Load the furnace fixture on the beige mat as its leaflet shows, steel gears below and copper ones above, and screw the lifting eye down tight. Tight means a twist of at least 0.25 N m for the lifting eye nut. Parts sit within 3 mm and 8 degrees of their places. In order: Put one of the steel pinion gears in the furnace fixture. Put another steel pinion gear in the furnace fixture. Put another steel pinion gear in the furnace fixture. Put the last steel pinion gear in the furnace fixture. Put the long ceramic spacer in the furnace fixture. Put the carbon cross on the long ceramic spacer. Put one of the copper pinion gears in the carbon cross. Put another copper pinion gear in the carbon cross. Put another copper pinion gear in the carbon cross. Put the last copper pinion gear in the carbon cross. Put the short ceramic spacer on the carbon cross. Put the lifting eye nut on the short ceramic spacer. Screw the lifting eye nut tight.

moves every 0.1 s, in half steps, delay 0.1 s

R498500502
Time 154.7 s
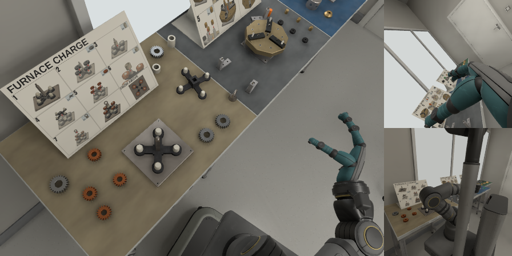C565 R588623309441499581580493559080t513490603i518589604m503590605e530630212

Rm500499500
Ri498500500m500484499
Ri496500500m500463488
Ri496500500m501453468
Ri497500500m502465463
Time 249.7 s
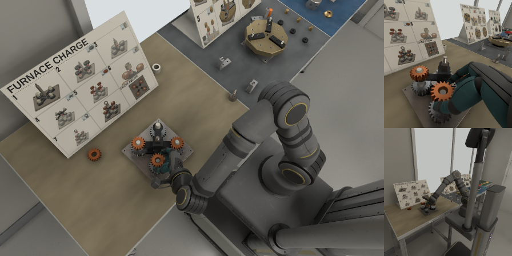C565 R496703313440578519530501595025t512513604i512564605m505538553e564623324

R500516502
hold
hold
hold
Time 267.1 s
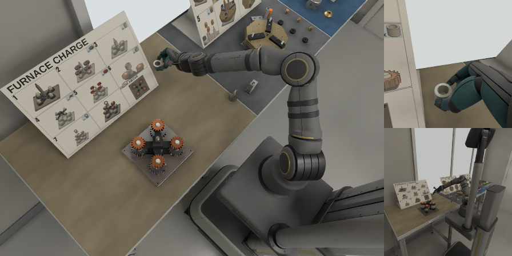C565 R490710410436577492487500599015t513520604i512558605m506537557e589639360

R546440386498452500500m500500498e503396383
R548454382498450500500e493408376
R541458381498450500500
R535464379498450500500m500501498
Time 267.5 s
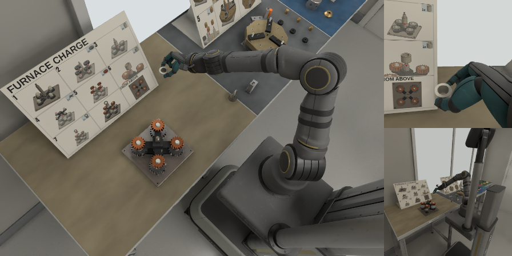C565 R497699393441577476463500593015t513520604i512558605m506537555e592623344

R525468377498450500500
R515470376498448500500
R504468373498448500500
R492468372498448498500
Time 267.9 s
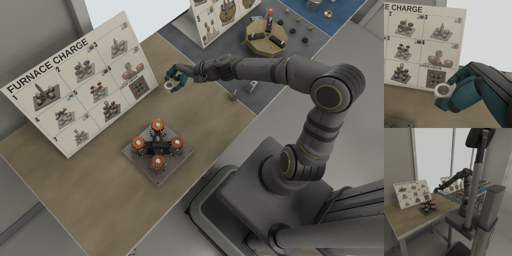C565 R502693374448577462440499580015t513520604i512558605m506538553e592615330

R482468369500448498500
R474468368498448498500
R467468365498450500500
R463474367498454500500
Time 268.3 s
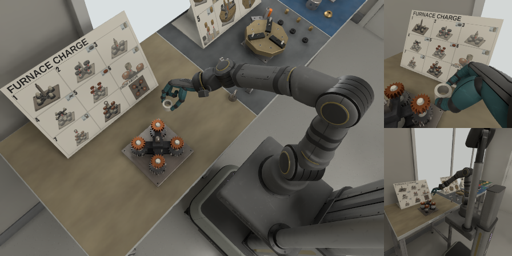C565 R501688353461577449421500561015t513520604i512558605m506538553e592613320

R465486379500462500500
R471498401500472500500
R481504434
hold
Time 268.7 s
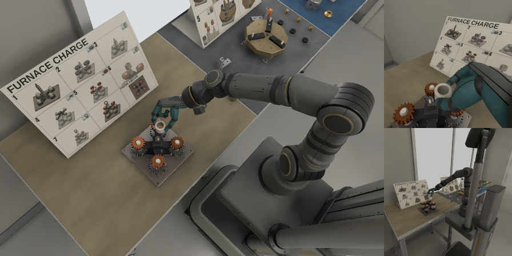C565 R495686332474577442409500541015t513520604i512558605m506538553e590612316

hold
hold
hold
hold
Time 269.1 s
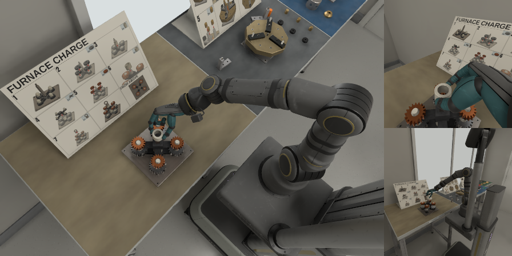C565 R495686329475577441408500539015t513520604i512558605m506538553e590612316

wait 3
R500500502
hold
hold
R498504502
R498510502
R498518502
R500524502
